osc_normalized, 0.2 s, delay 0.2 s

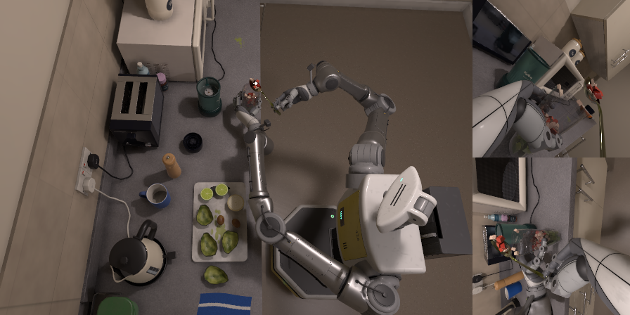R 373 -475 1051, 71 70 -1, 40 -41 -82, 0, tips 17 42 133, 27 55 135, 7 55 135, -11 47 60. L 473 -546 1015, -29 -94 -17, -96 29 0, 53, tips 13 -17 134, 25 -85 135, 7 -87 135, -11 -88 131. Camera 564 184 2219, -3 -35 -94, -100 -2 4

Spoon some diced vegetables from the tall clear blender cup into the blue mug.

[0.000, 0.000, 0.000, 0.000, 0.000, 0.000, 0.99, 0.000, 0.000, 0.000, 0.000, 0.000, 0.000, 0.000, 0.000, 0.000, 0.000, 0.000, 0.000, 0.000, 0.000, 0.000, 0.000, 0.000, 0.000, 0.26, 0.000, 0.000, 0.000, 0.000, 0.000, 0.000, 0.000, 0.000, 0.000, 0.000, 0.000, 0.000]
